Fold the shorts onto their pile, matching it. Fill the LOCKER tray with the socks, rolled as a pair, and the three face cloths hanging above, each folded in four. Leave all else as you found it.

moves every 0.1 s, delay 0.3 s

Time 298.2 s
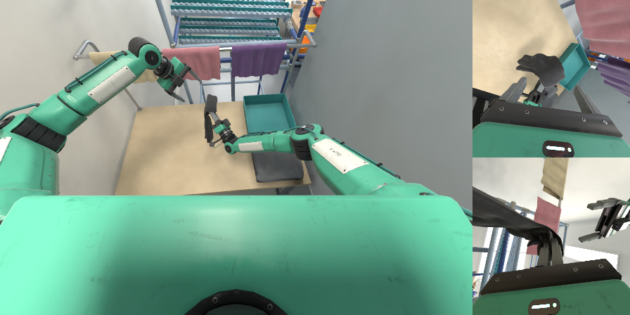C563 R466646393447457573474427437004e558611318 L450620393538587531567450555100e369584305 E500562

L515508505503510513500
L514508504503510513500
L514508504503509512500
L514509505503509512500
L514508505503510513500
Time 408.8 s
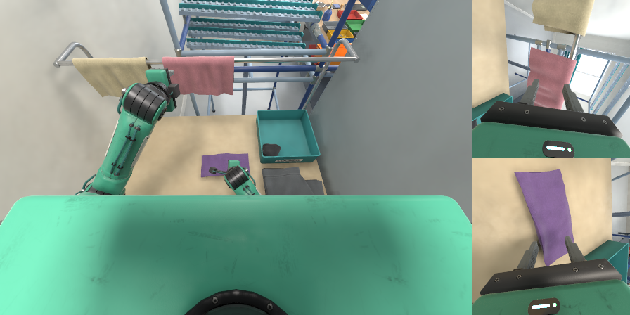C563 R491686328487585552505448585056e553654225 L444592370499541591500409541050e389632281 E500562

R504505503495508504500e502501511 L502499499
R506507505493512506500e503501516
R508509507491517507500e503501520
R510511509489521508500e504501525
R511511510487525509500e504501529
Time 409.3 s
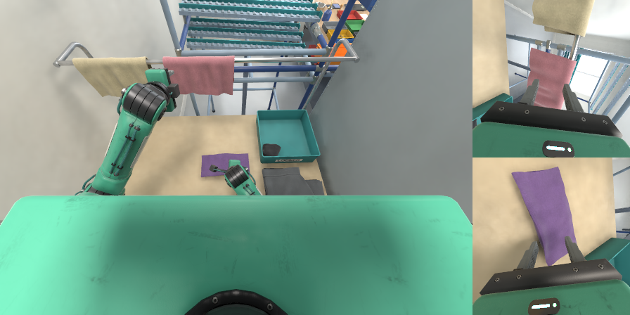C563 R492687329488585551510450586056e553654228 L444592370499541591500409541050e389632281 E500562

R514510511486529509500e505500532
R516508513486532508500e505498534
R516506513486533506500e505497535
R516504512486533505500e505496535
R516501512486533504500e506495534
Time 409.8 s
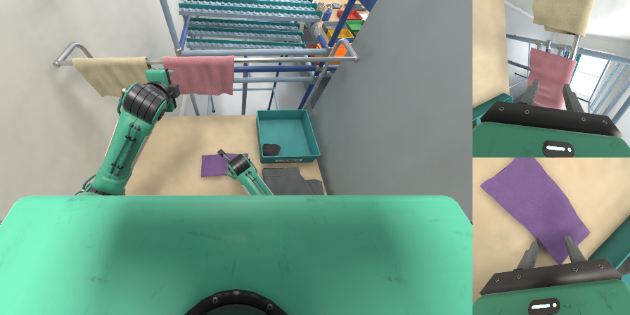C563 R496692334491593537549472583056e556655240 L444592370499541591500409541050e389632281 E500562

R516499512487531503500e505493532
R515497511489529502500e505493529
R513495509491526501500e505494525
R511495507493521500500e504494520
R509495505494515500500e502495515
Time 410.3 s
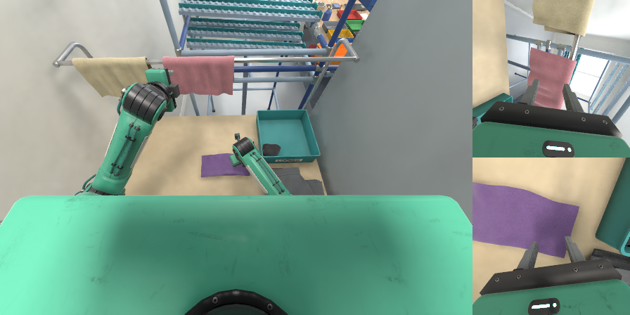C563 R506695341498599513593497537056e559652258 L444592370499541591500409541050e389632280 E500562

R506496503496510500500e501496511
hold
R501499499500501500500
hold
hold
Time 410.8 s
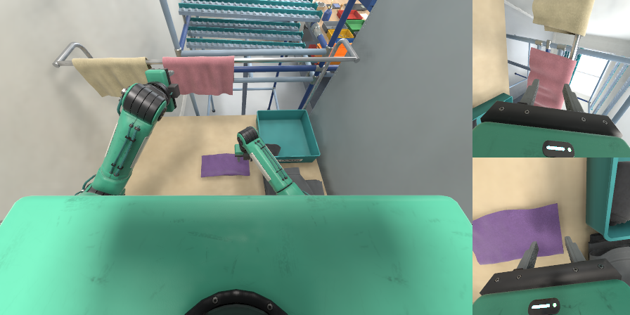C563 R511693345500600500600500502056e561650267 L444592370499541591500409541050e389632280 E500562

hold
R501508499500500501503
R501516499500500503500
R501519499500500504497
R501519500500500504500
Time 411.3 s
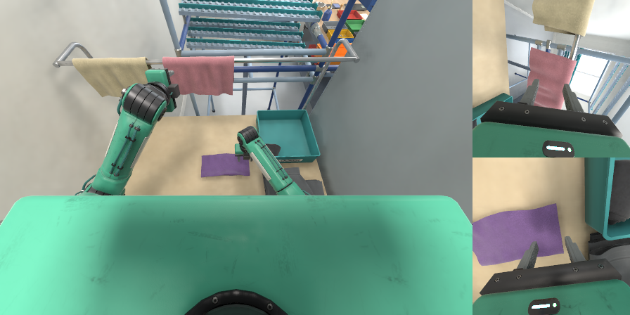C563 R511694345500600500600500501056e561650267 L444592370499541591500409541050e389632280 E500562

R502519499500500503500
R502517499500500503500
R501511499
hold
hold
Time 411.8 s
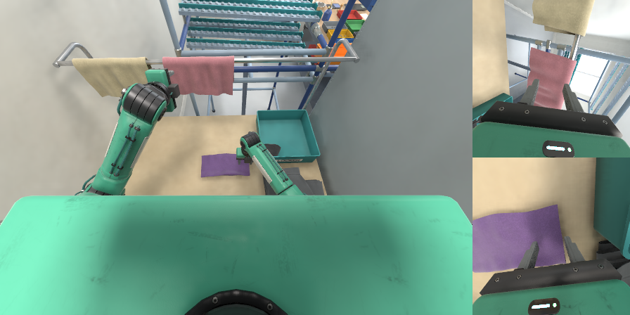C563 R511704345494600499600506501054e561651265 L444592370499541591500409541050e389632280 E500562

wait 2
R501502499
R501505499
R501506499
R500505499
R500503499
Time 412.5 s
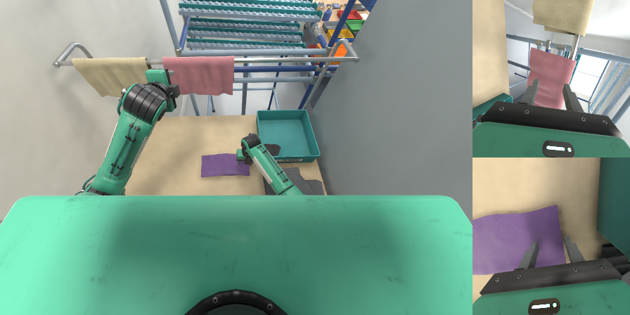C563 R511707345492600499600508501054e561651264 L444592370499541591500409541050e389632280 E500562

hold
hold
R498502499500500501489
R496503499
R498503499500500501497
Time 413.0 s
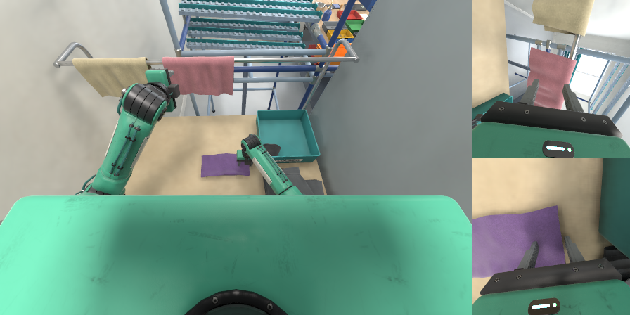C563 R511709346492600500600508501054e561651265 L444592370499541591500409541050e389632281 E500562

hold
hold
hold
hold
hold
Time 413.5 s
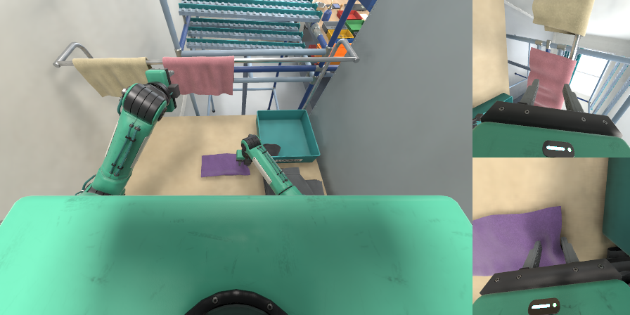C563 R510709346490599500599510501041e561651265 L444592370499541591500409541050e389632281 E500562

R498502498500500501490
R496502498500500502500
R498503498
hold
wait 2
R500503498500500500504
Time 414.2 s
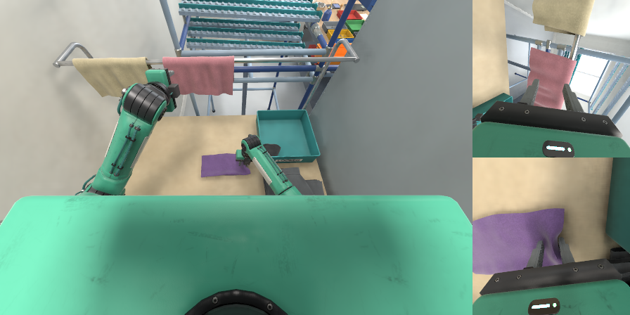C563 R509709346487599500599513501031e560651264 L444592370499541591500409541050e389632281 E500562

hold
hold
R501503498500500499496
hold
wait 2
R498502498499500501490
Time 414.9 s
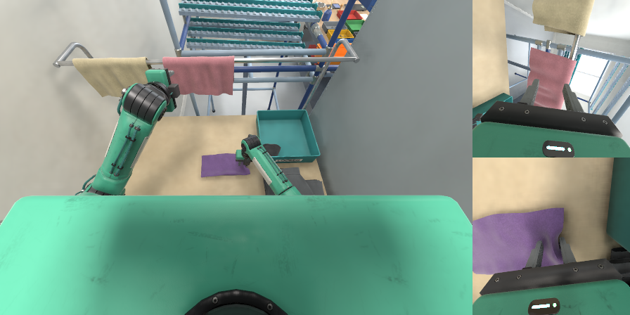C563 R508709346487599500599513501031e560651264 L444592370499541591500409541050e389632281 E500562

R496502498499500503500
hold
hold
hold
R499503499500500500495
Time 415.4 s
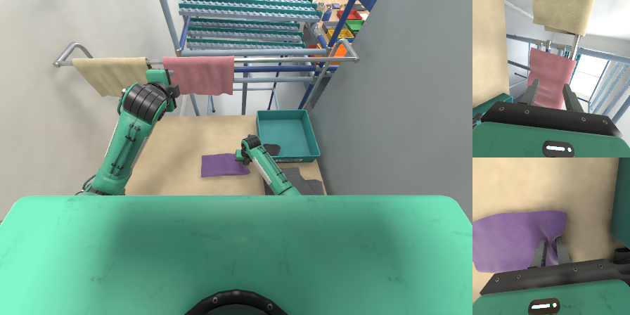C563 R507709346484599500599516501021e560651264 L444592370499541591500409541050e389632281 E500562

hold
R500503498500500500495
hold
R500503499500500500496
hold
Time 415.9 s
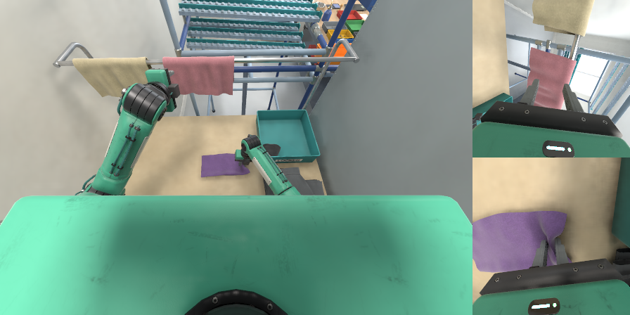C563 R507709346484599500599516501016e560651264 L444592370499541591500409541050e389632281 E500562

R500503499499500501500
R500503498499500501497
R500503498500500500497
R500503499500500499497
hold
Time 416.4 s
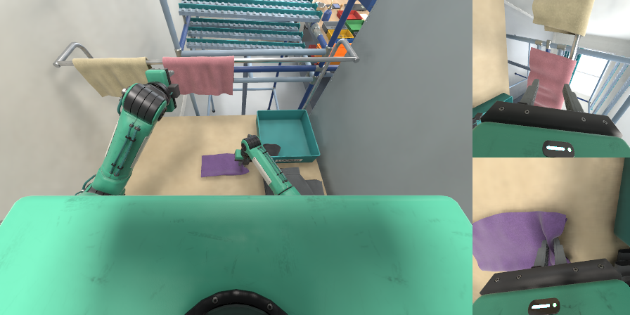C563 R506708346482598500598518501012e560651264 L444592370499541591500409541050e389632281 E500562

R501503498500500500497
hold
hold
R499495498
R497487498499500501500
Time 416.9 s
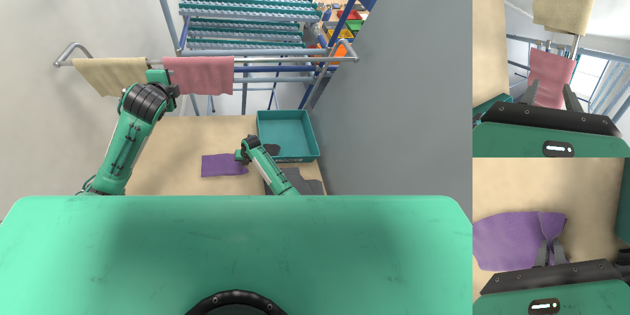C563 R506708346482598500598518501011e560651264 L444592370499541591500409541050e389632281 E500562

R496482499500500502497
R497480500
R497481499500500501500
R497480499500501502500
R496480499500501502500
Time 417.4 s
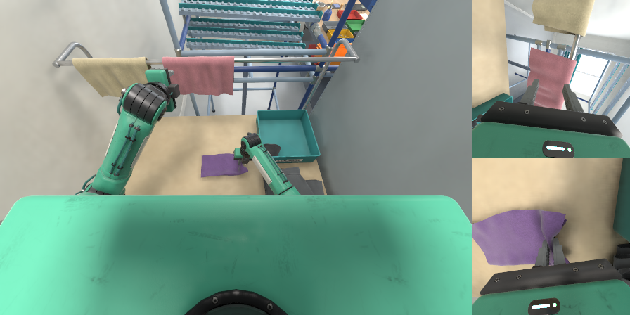C563 R505703345481598500598519501009e560651263 L444592370499541591500409541050e389632280 E500562

R495479499500502502500
R494478500500502502500
R494478501500502502500
R495479500500502502500
R495479500500503502500
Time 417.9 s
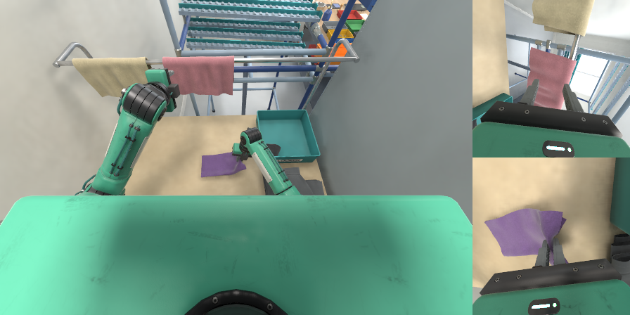C563 R502693345478598500598522500009e558651263 L444592370499541591500409541050e389632280 E500562

R495479499500503502500
R495478500500502502500
R495479500500502502500
R494479500500502503500
R495480500500504503500
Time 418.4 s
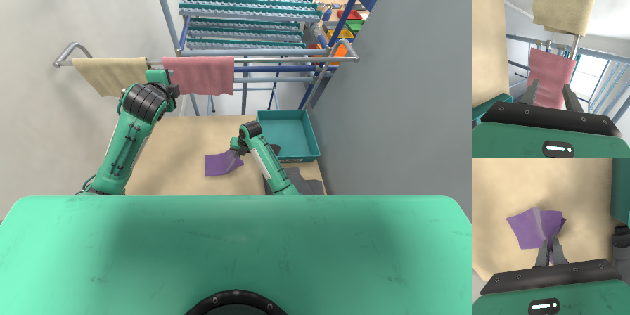C563 R499681346475597502597525495009e555651265 L444592370499541591500409541050e389632280 E500562

R496480500500506503500
R496480500500506503500
R496479501501506503500
R496480502501506502500
R496480502500506503500
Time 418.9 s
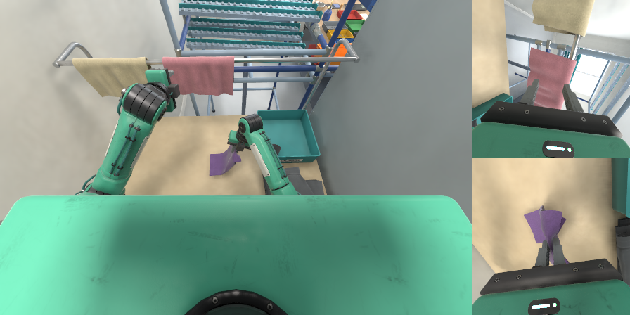C563 R496671346471596503595529489009e552650266 L444592370499541591500409541050e389632280 E500562

R496480501500506503500
R497480501501506503500
R497480501501506503500
R497480502501507503500e494497506
R500481502501508503500e503498507
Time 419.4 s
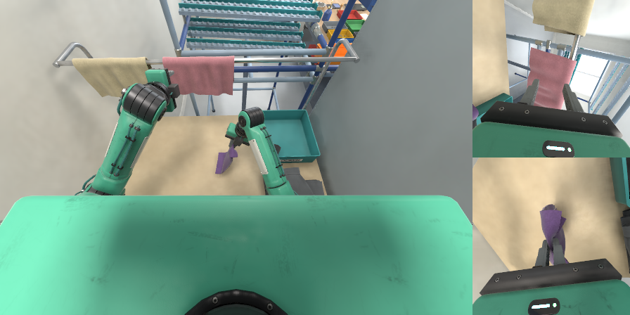C563 R493659347466594508591535478009e547649267 L444592370499541591500409541050e389632280 E500562

R504484503501509503500e509499507
R505485503501510503500e505500504
R505485503502510504500
R505484503502510504500
R505485503501510503500
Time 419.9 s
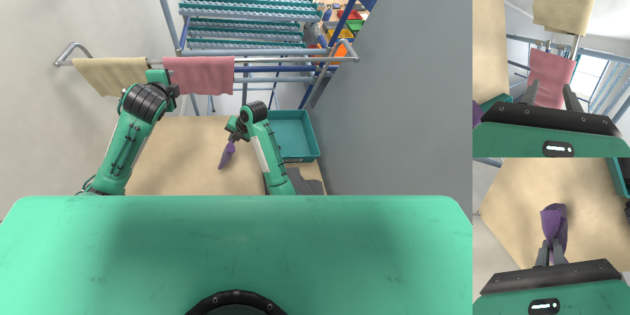C563 R493651349463592514586539467009e547648269 L445592370499541591500409541050e389632280 E500562

R505485503501510503500
R505486503502509503500
R504491501501506502500
hold
hold
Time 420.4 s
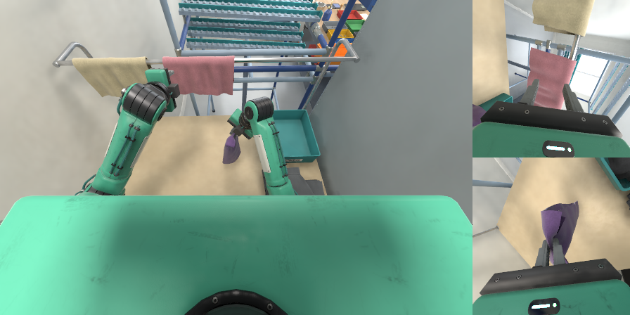C563 R495642352461589525575546452009e544648268 L444592370499541591500409541050e389632280 E500562

hold
hold
hold
R501499499
hold
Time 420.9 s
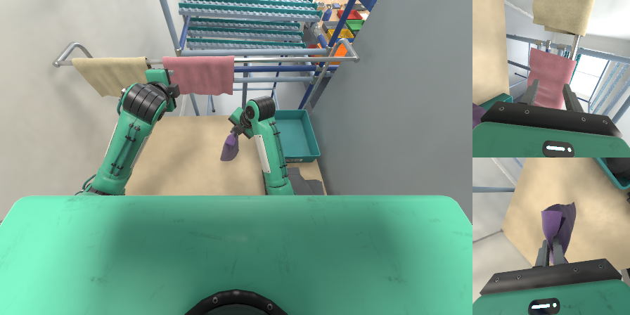C563 R496641352461588526573547450009e543648268 L444592370499541591500409541050e389632280 E500562

hold
hold
hold
hold
hold
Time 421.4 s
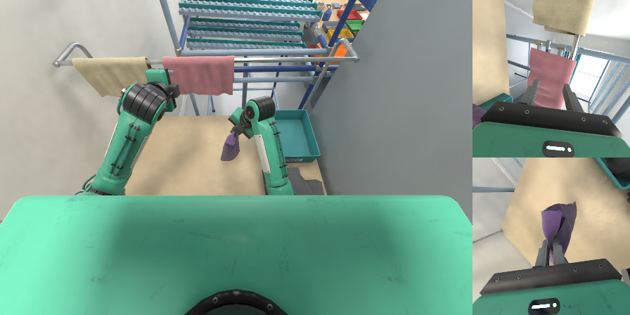C563 R496641352461588526573547450009e543648268 L444592370499541591500409541050e389632280 E500562

hold
hold
hold
hold
hold
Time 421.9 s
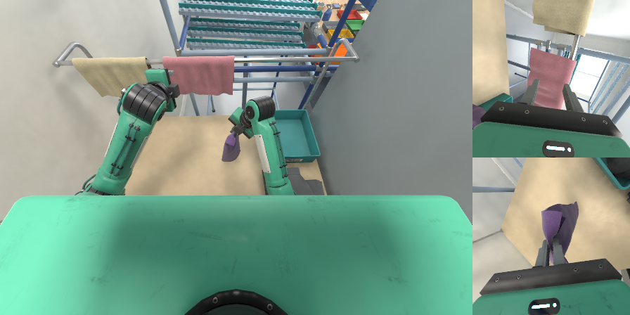C563 R496641352461588526573547450009e543648268 L444592370499541591500409541050e389632280 E500562

hold
hold
hold
hold
hold
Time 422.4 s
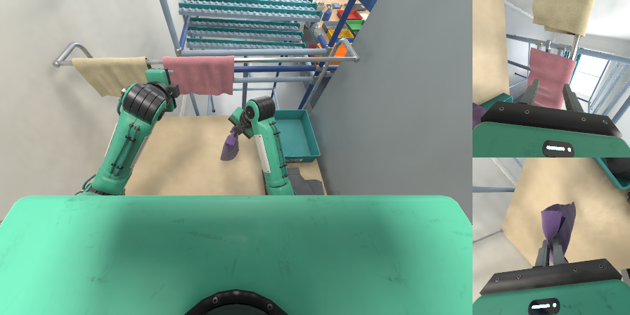C563 R496641352461588526573547450009e543648268 L444592370499541591500409541050e389632280 E500562

hold
hold
hold
hold
hold
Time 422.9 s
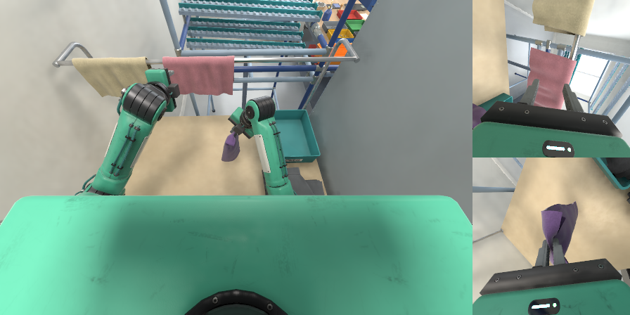C563 R496641352461588526573547450009e543648268 L444592370499541591500409541050e389632280 E500562

hold
hold
hold
hold
hold
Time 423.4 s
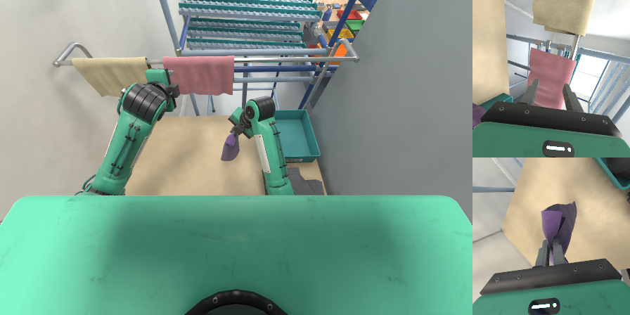C563 R496641352461588526573547450009e543648268 L444592370499541591500409541050e389632280 E500562

hold
hold
hold
hold
hold
R509487502503503503500
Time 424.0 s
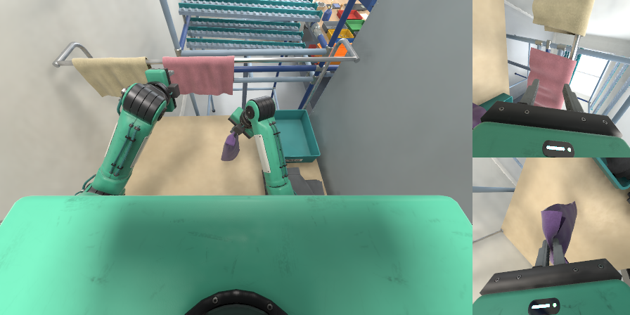C563 R496641352461588526573547450009e543648268 L444592370499541591500409541050e389632280 E500562

R517475506506507505500
R520471506507509506500e508500503
R520471505507508507500e518500507
R520471506507508507500e517499508
R521471507506508506500
R520470506506508506500
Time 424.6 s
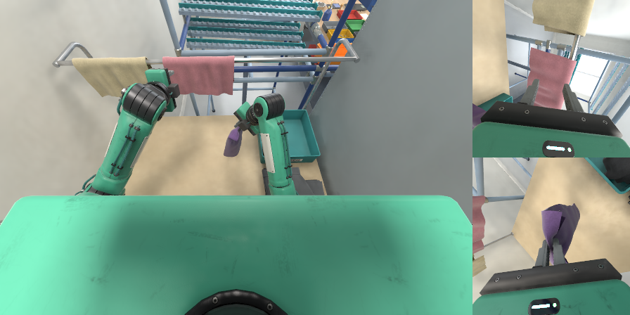C563 R501633354459584536566554448009e545648268 L444592370499541591500409541050e389632280 E500562

R519470506507508507500
R520470506507508507500
R521471506507509506500
R521471506507509506500
R521470506507508506500
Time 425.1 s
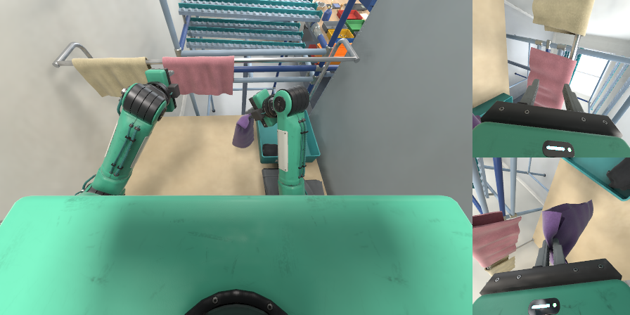C563 R512617358456573551550568447009e549648271 L444592370499541591500409541050e389632280 E500562

R521470506507508506500
R520471506506508506500
R518471506506508505500
R515471505506507503500
R514471505506506502500
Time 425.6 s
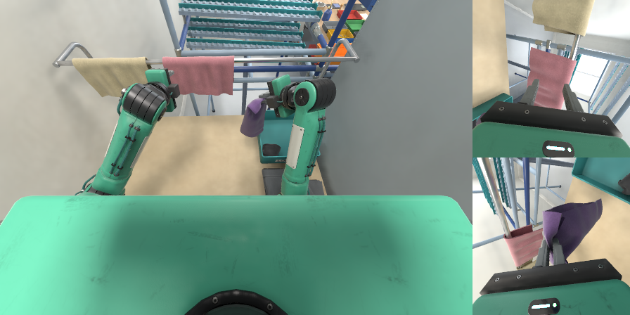C563 R523601362457561567534579449009e548646275 L444592370499541591500409541050e389632280 E500562

R515470505506506502500
R515470505505507502500
R515470504505507502500
R515470503506507502500
R515470503506506502500
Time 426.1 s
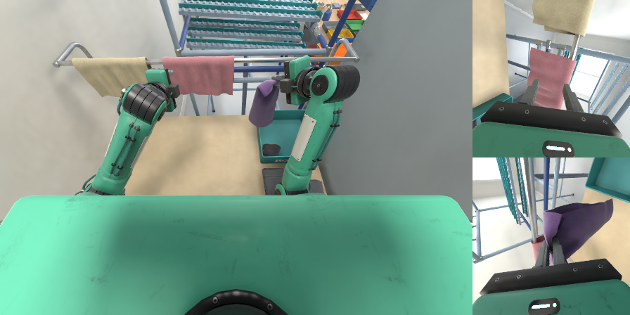C563 R531586365463551578523586455008e548642284 L444592370499541591500409541050e389632280 E500562

R515470504506506502500
R515471505505506503500
R514471504505507503500e504487518
R514470504506507502500
R515470504506506502500
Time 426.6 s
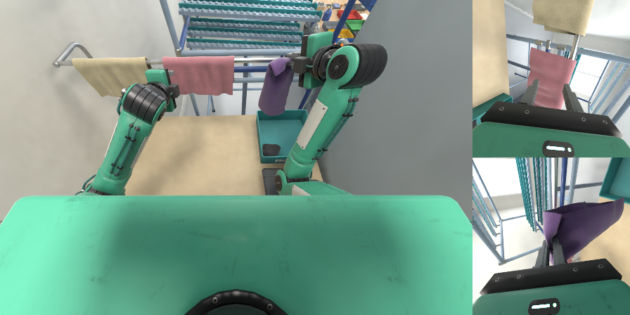C563 R539570368471542586515591461008e548635294 L444592370499541591500409541050e389632280 E500562

R515472503505506502497
R510483501503504501500
hold
hold
R501499498501500500500
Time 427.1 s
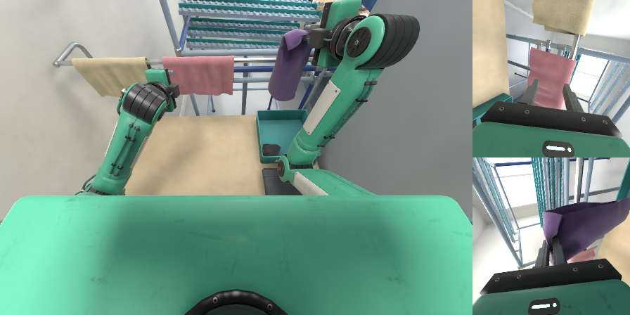C563 R546556370479534592508594467008e549627304 L444592370499541591500409541050e389632280 E500562

hold
hold
R501499499
hold
hold
